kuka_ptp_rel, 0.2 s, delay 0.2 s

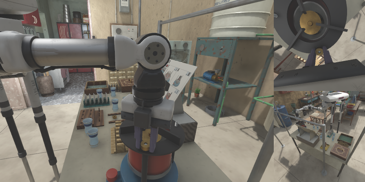R joints 50 102 -93 73 -78 91 119, 840 -135 227, 0 0 -100, 99 -10 0, 24. Torso joints 688. Base. Camera 885 -407 471, -24 91 -35, 97 26 2

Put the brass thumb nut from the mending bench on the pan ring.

PTP_REL {A1 0.23, A2 0.47, A3 -0.56, A4 0.31, A5 0.62, A6 -0.47, A7 12.89}
GRIP(34.0)
